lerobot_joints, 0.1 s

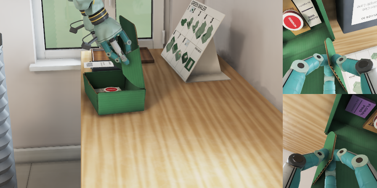R joints 113 21 -121 103 95 -74 29, 591 -98 957, 49 -5 -87, 17 98 4, 0, tips 0 -10 147, 6 4 146, -5 4 146. L joints 102 24 -106 103 95 -90 31, 588 94 956, 49 5 -87, -18 98 -4, 0, tips 0 11 147, 7 -2 146, -4 -4 146. Torso joints 329. Base. Camera 237 -1470 1355, 27 90 -34, 96 -29 0
{"right_j1.pos": 112.9, "right_j2.pos": 20.6, "right_j3.pos": -120.9, "right_j4.pos": 103.5, "right_j5.pos": 94.8, "right_j6.pos": -73.6, "right_j7.pos": 29.0, "right_grip.pos": 0, "right_thumb_x.pos": 0.0, "right_thumb_y.pos": -9.8, "right_thumb_z.pos": 146.9, "right_index_x.pos": 5.6, "right_index_y.pos": 3.7, "right_index_z.pos": 145.7, "right_middle_x.pos": -5.3, "right_middle_y.pos": 4.5, "right_middle_z.pos": 145.7, "left_j1.pos": 102.5, "left_j2.pos": 24.1, "left_j3.pos": -105.6, "left_j4.pos": 103.5, "left_j5.pos": 95.3, "left_j6.pos": -90.2, "left_j7.pos": 31.4, "left_grip.pos": 0, "left_thumb_x.pos": 0.0, "left_thumb_y.pos": 11.3, "left_thumb_z.pos": 146.6, "left_index_x.pos": 6.8, "left_index_y.pos": -2.0, "left_index_z.pos": 145.9, "left_middle_x.pos": -4.0, "left_middle_y.pos": -3.5, "left_middle_z.pos": 145.8, "t1.pos": 329.2, "forward.pos": 0.0, "left.pos": 0.0, "turn_left.pos": 0.0}

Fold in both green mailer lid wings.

{"right_j1.pos": 112.2, "right_j2.pos": 20.8, "right_j3.pos": -121.9, "right_j4.pos": 106.8, "right_j5.pos": 88.7, "right_j6.pos": -73.8, "right_j7.pos": 34.3, "right_grip.pos": 0, "right_thumb_x.pos": 0.0, "right_thumb_y.pos": 2.5, "right_thumb_z.pos": 140.7, "right_index_x.pos": -7.0, "right_index_y.pos": -3.9, "right_index_z.pos": 137.3, "right_middle_x.pos": 6.8, "right_middle_y.pos": -3.7, "right_middle_z.pos": 137.4, "left_j1.pos": 102.5, "left_j2.pos": 24.0, "left_j3.pos": -107.7, "left_j4.pos": 106.7, "left_j5.pos": 90.4, "left_j6.pos": -89.6, "left_j7.pos": 35.9, "left_grip.pos": 0, "left_thumb_x.pos": 0.0, "left_thumb_y.pos": -0.3, "left_thumb_z.pos": 140.2, "left_index_x.pos": -7.1, "left_index_y.pos": 3.7, "left_index_z.pos": 137.4, "left_middle_x.pos": 8.6, "left_middle_y.pos": 4.7, "left_middle_z.pos": 136.6, "t1.pos": 329.5, "forward.pos": 0.1, "left.pos": -0.1, "turn_left.pos": 0.0}
